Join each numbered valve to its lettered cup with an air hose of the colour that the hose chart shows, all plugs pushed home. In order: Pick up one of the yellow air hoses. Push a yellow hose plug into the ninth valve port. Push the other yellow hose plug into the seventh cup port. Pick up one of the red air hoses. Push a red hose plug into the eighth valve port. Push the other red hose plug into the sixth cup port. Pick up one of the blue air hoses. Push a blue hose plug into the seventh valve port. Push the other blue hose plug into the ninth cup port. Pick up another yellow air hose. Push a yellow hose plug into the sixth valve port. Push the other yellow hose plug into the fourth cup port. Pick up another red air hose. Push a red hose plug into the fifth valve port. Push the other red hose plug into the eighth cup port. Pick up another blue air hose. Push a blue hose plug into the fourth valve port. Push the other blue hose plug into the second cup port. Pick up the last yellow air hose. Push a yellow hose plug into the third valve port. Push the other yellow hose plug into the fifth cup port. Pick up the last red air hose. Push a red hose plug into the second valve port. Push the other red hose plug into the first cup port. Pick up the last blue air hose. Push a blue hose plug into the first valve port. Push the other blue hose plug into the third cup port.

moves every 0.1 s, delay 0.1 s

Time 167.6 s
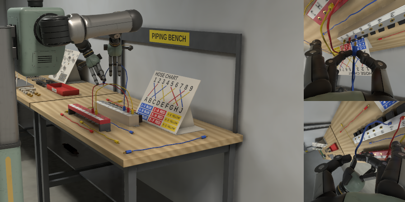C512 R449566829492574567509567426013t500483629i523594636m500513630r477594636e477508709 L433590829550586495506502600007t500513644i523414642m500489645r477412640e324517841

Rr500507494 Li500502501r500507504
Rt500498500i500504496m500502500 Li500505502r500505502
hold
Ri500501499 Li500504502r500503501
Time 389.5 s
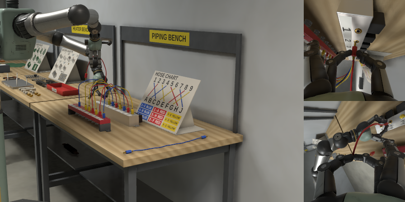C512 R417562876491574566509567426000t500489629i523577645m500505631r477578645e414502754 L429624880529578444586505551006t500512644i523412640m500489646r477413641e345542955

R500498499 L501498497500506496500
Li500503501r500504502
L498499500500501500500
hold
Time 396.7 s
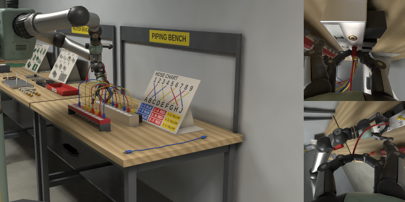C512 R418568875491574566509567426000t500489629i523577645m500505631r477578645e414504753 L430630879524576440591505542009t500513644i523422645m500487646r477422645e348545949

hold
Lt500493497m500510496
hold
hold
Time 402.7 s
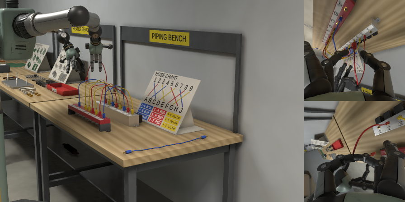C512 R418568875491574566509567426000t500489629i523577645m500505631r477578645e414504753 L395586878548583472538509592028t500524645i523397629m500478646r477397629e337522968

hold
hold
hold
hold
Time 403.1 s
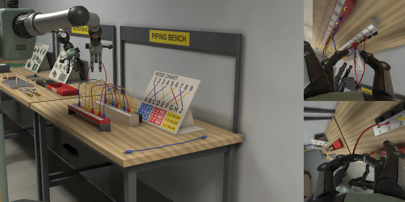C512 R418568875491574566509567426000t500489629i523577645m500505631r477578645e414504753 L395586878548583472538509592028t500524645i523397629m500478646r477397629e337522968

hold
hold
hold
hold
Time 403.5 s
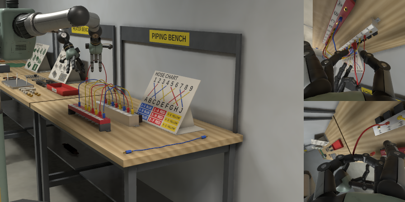C512 R418568875491574566509567426000t500489629i523577645m500505631r477578645e414504753 L395586878548583472538509592028t500524645i523397629m500478646r477397629e337522968

hold
L500501500499503500500
L501503500499507499500
L503504502498512499500
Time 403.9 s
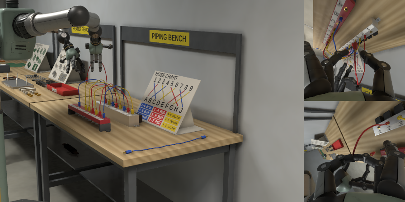C512 R418568875491574566509567426000t500489629i523577645m500505631r477578645e414504753 L395586878547583471540509591028t500524645i523397629m500478646r477397629e337522968

L504505502497516499500
L505505503496517499500
L506505503496516498500
L506505502496516498500
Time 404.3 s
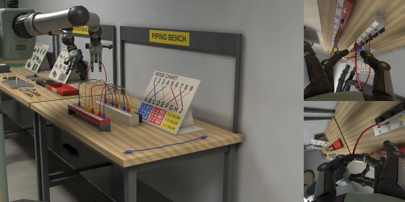C512 R418568876491574566509567426000t500489629i523577645m500505631r477578645e414503753 L397589879540581458559512580028t500524645i523397629m500478646r477397629e331527972

L505506501496517498500
L505506500497515499500e500501500
L505507499498511499500
L505507495499507499500
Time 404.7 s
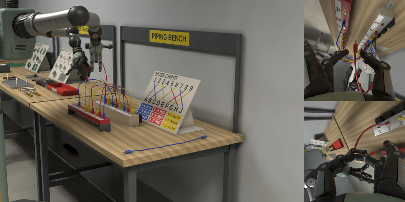C512 R418568876491574566509567426000t500489629i523577645m500505631r477578645e414504753 L400592879530578445576514563028t500524645i523397629m500478646r477397629e329530973

L504507491t500499500m500501500
L503505492t500495500m500505500
L501504495t500492500m500508500
L500502498t500496500m500505500
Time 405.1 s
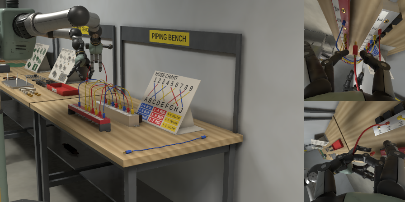C512 R418568875491574566509567426000t500489629i523577645m500505631r477578645e414504753 L403595876527577443580514558023t500521645i523397629m500481646r477397629e332532970

Lt500496500m500505500
Lt500500501m500501500
L498499500t500494498i500501501m500509497r500502502
Lt500499500i500500499m500501500r500499500
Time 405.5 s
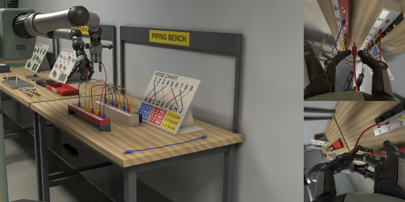C512 R418568876491574566509567426000t500489629i523577645m500505631r477578645e414504753 L403595876528577443580514558014t500517645i523397629m500486646r477397629e332532970

Lt500496500m500503501
Lt500492497i500501500m500512495r500501501
Lt500482492i500502501m500527485r500504504
Lt500475486i500504503m500536475r500507506
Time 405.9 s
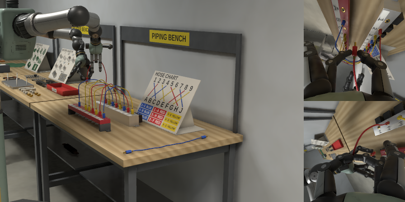C512 R418568875491574566509567426000t500489629i523577645m500505631r477578645e414504753 L403595875528577443580514558009t500515645i523401633m500488647r477398630e332532970

Li500504503m500534477r500508506
Lt500475487i500503502m500535478r500507505
Li500502501r500507505
Li500501500r500507504
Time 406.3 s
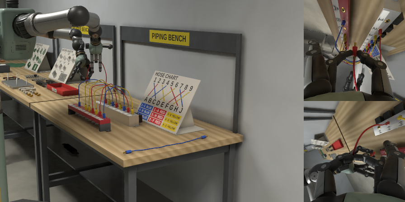C512 R418568875491574566509567426000t500489629i523577645m500505631r477578645e414504753 L403595875528577443580514558007t500514644i523410639m500490645r477407637e332532970

Lm500535477r500507504
Ri500501500 Lt500476488i500497498r500506504
Rt500501498i500507497m500498497r500506497 Lr500507504
Rt500494499i500514492m500508499r500516491
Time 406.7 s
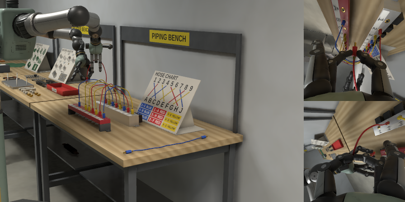C512 R418568875491574566509567426000t500489629i523578645m500505631r477578645e414504753 L403595875528577443580514558006t500513644i523415643m500489645r477414641e332532970

Rt500490500i500517490m500514499r500517490 Lr500502501
Rt500490501i500516489m500514501r500513491 Li500497498r500501500
Ri500512491r500511492
Ri500508494r500508494
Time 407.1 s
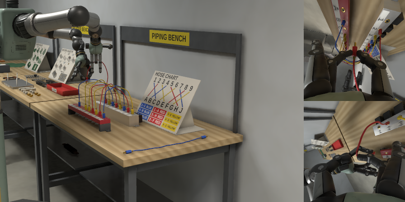C512 R418568875491574566509567426016t500482629i523595635m500516630r477594636e414504753 L403595875528577443580514558007t500513644i523414642m500489645r477419644e332532970

Rm500502500r500505496 Lr500503501
Rt500499500
hold
Rr500502498
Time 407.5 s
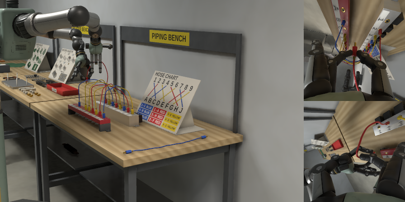C512 R418568875491574566509567426024t500478629i523602630m500520631r477601630e414504753 L403595875528577443580514558007t500513644i523414642m500489645r477422645e332532970

Ri500502498
R498498500
R499496497
R499492494
R499489489499500499500 L497501499500498500500
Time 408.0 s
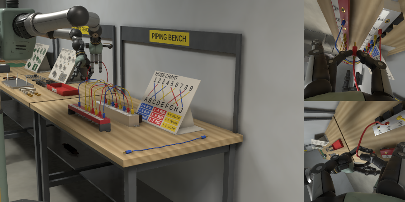C512 R418567875491574566509567426024t500478629i523601631m500520631r477601631e414504753 L403595875528577443580514558007t500513644i523414642m500489645r477422645e332532970

R499487486497499498500 L494503497500496499500
R498490487493498498500 L490508495501492498500
R496495489489498497500 L487512493501489497500
R495503493486497496500 L484516491501486496500
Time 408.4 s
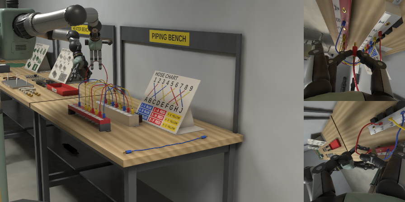C512 R418563869492579561512561422024t500478629i523601631m500520631r477601631e412502750 L401598874534577447575512565007t500513644i523414642m500489645r477422645e331534971

R494508495484496495500 L483517490502484496500
R494510496483495495500e514476534 L482517489502484496500
R494510496483495496500e512473537 L482518488501484496500
R494510495483496496500 L483518488501484496500
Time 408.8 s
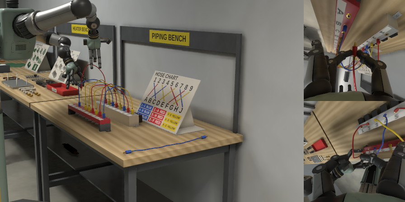C512 R416567865495593537522538410024t500478629i523601631m500520631r477601631e417491764 L393607869551576460556506583006t500513644i523414642m500489645r477422645e329546968

R494510495483495496500 L484519490502485496500
R494510495483495496500 L487521492502489497500
R494510496484495496500 L491522494501492498500
R494509497485496497500 L494521497500495499500e493514496
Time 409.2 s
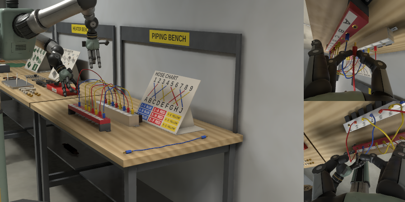C512 R415572863499599516529516406024t500478629i523601631m500520631r477601631e420484777 L389615865560575471542502591006t500513644i523414642m500489645r477422645e328554964

R495508497487496498500 L496519499500498499500e494507500
R496506498491497499500 L498514501
R497503498494498499500 L499509500
hold
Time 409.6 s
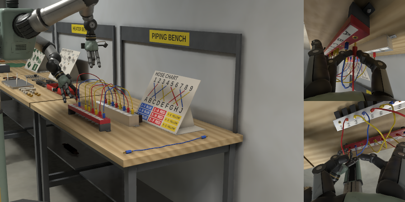C512 R413575861501600499534499406024t500478629i523601631m500520631r477601631e421480792 L388623865561574473539502592006t500513644i523414642m500489645r477422645e326559963

hold
hold
R498500500
hold
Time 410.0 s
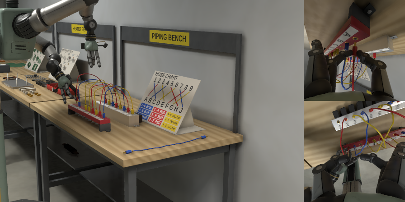C512 R413575861501600498534497406024t500478629i523601631m500520631r477601631e421480794 L388623865561574473539502592006t500513644i523414642m500489645r477422645e326559963

hold
R499499500
hold
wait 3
L497502500
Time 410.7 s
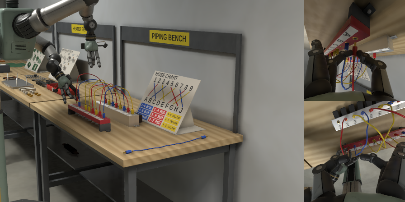C512 R413575861501600498534497406024t500478629i523601631m500520631r477601631e421480794 L388623865561574473539502592006t500513644i523414642m500489645r477422645e326559963

L496504500
L497503500499500500500
L498503500
L499505500500500500500
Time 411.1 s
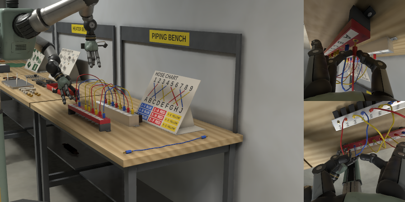C512 R413575861501600498534497406024t500478629i523601631m500520631r477601631e421480794 L387625865561574472539503592006t500513644i523413642m500489645r477422645e325560963

L499506500
L499507500
L499507500
L498509501
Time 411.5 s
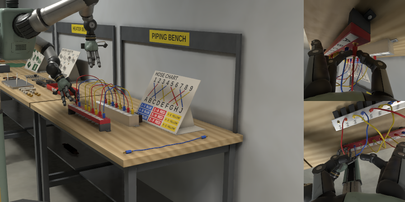C512 R413575861501600498534497406024t500478629i523601631m500520631r477601631e421480794 L387627865561574472539502592006t500513644i523413642m500489645r477422645e324561963

L498512501
L498512501
L498514501
L498513500
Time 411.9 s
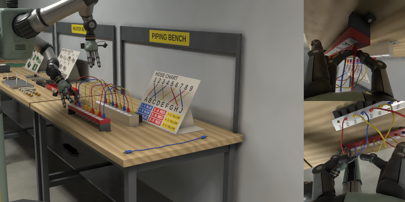C512 R413575861501600498534497406024t500478629i523601631m500520631r477601631e421480794 L387630865562574472539502592006t500513644i523413642m500489645r477422645e324561963

L497511501
L498508500
L498504500t500482491i500498499m500528485
L498502500t500494497i500499500m500510496
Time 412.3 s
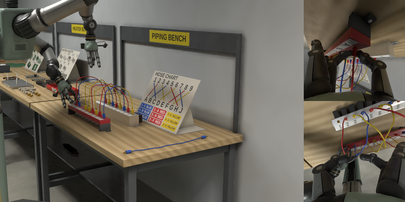C512 R413575861501600498534497406024t500478629i523601631m500520631r477601631e421480794 L387630865562573472539502592006t500513644i523413642m500489645r477422645e323562963

L499501500t500499500m500501500
L499500500t500499500
Lt500501501i500489492m500500501r500475484
Lt500497499i500485489m500507498r500478486
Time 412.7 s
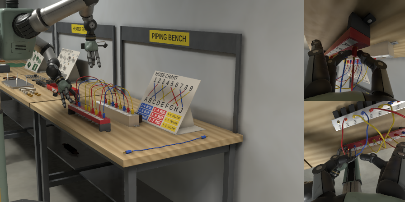C512 R413575861501600498534497406024t500478629i523601631m500520631r477601631e421480794 L387630865561574472539502592010t500515644i523414642m500487646r477421645e324562963

Lt500492497i500491493m500514494r500489494
Li500500499r500507504
L499500500i500505503m500511495r500506505
Lt500494498i500504503m500509497r500507504
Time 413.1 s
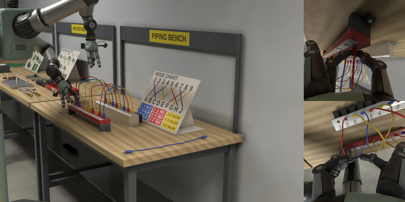C512 R413575861501600498534497406024t500478629i523601631m500520631r477601631e421480794 L387630865561574472539502592008t500514644i523407637m500489646r477408637e324562962

L499501500t500495498i500501501m500508497r500507504
Lr500506503
Lm500507497r500506503
Lt500496499i500499499r500505503
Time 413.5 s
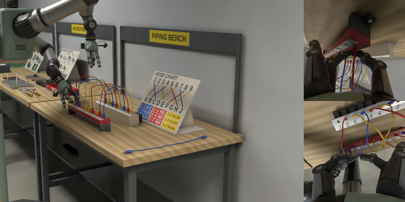C512 R413575861501600498534497406024t500478629i523601631m500520631r477601631e421480794 L387630865561574472539502592009t500515644i523411640m500488646r477415641e324562962

Li500499499r500503502
Lt500498499m500504499r500499500
Lt500499500i500498499m500500501r500498498
Lt500501500m500499500
